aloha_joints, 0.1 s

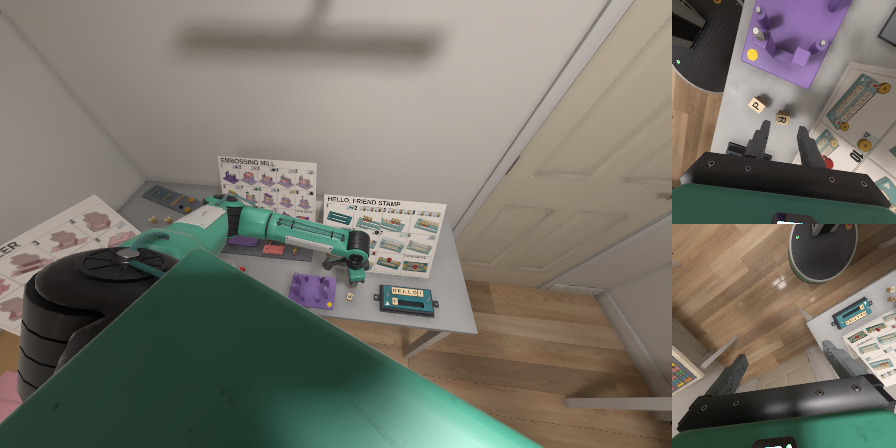R joints 48 77 -25 126 -82 115 -134, 406 -411 494, 0 0 -100, 0 100 0, 110. L joints 46 38 -85 105 51 -78 14, 453 149 73, 0 0 -100, 82 57 0, 40. Torso joints 838. Base. Head 29 52. Camera 121 35 822, 54 30 -78, 48 -88 0
[0.810, 0.663, -1.482, 1.824, 0.889, -1.356, 0.240, 0.36, 0.846, 1.342, -0.429, 2.205, -1.435, 2.004, -2.338, 1.00, 0.838, 0.000, 0.000, 0.000, 0.501, 0.900]

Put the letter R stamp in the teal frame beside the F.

[0.800, 0.654, -1.487, 1.803, 0.878, -1.340, 0.235, 0.36, 0.846, 1.341, -0.429, 2.205, -1.436, 2.004, -2.338, 1.00, 0.838, 0.000, 0.000, 0.000, 0.500, 0.900]
